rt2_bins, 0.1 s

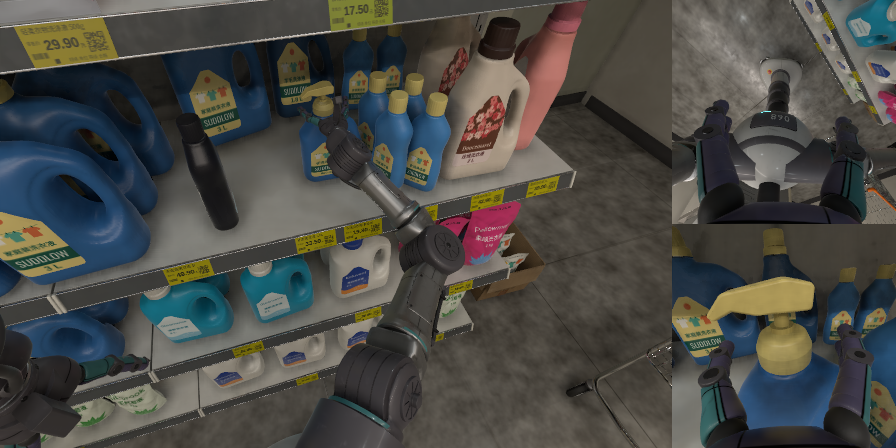R 337 -611 186, 71 -71 0, -71 -71 0, 83, tips 0 -48 96, 8 48 97, -8 48 97. L 225 -15 250, 0 0 -100, 0 -100 0, 83, tips 0 50 96, 8 -49 97, -8 -49 97. Camera 16 -67 578, 30 -55 -78, -88 -47 0

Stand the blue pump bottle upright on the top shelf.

0 128 128 128 128 128 128 43 128 131 128 128 125 128 128 125 128 128 128 128 128 128 128 0 128 128 128 128 128 128 128 128 128
